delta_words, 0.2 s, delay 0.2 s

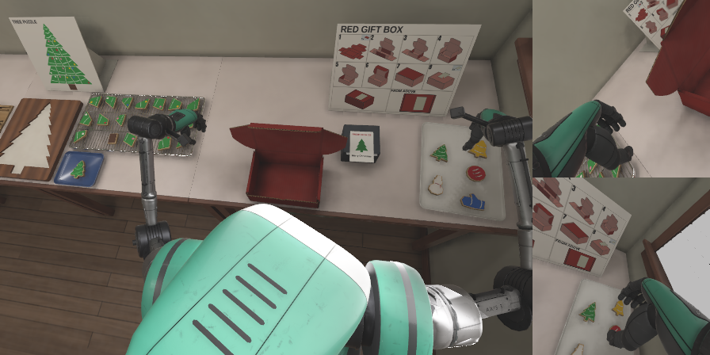R 483 770 410, 0 100 0, 54 0 84, 55, tips 15 12 125, 21 82 125, 4 81 125, -13 81 121, -27 84 109. L -322 786 483, 0 100 0, -47 1 -88, 36, tips 15 -22 124, 21 -72 126, 4 -72 125, -12 -73 121, -27 -75 109. Base. Camera 1764, -11 92 38, 99 12 0

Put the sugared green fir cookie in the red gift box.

R right 0 open 41t501476499i502522500m502524500r503458449l506454457 L right 0 open 1t500500500i500500500m500500500r500501500l500500500 B500500500
